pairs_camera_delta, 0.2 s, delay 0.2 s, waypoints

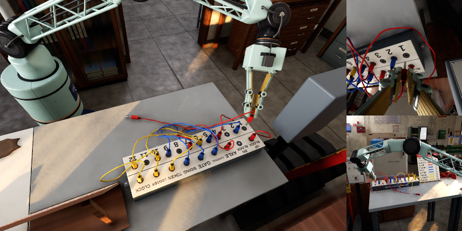R 308 -16 732, -13 97 21, 99 14 -5, 13. Base. Camera 700, 5 -62 -79

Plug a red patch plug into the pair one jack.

position x=-2 y=+22 z=+28 rotation rx=+0.1 ry=+0.1 rz=-0.3 grip=-13 | base forward=+0 left=+0 turn_left=+0.0
